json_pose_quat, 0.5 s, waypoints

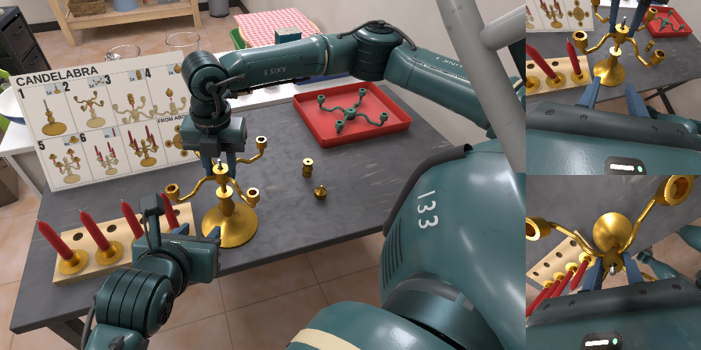R 489 32 182, 0 0 -100, -76 -65 0, 35. L 397 151 186, 50 -65 -57, -79 -61 0, 44. Base. Camera 91 284 635, 52 -48 -71, -70 -72 -3
{"right": {"position": [0.489, 0.032, 0.182], "rotation": [0.002, 0.908, -0.420, 0.001], "gripper": 0.035}, "left": {"position": [0.397, 0.151, 0.186], "rotation": [0.204, 0.797, -0.390, 0.414], "gripper": 0.044}, "base": [0.000, 0.000, 0.000]}

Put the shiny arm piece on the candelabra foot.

{"right": {"position": [0.489, 0.032, 0.171], "gripper": 0.000}}
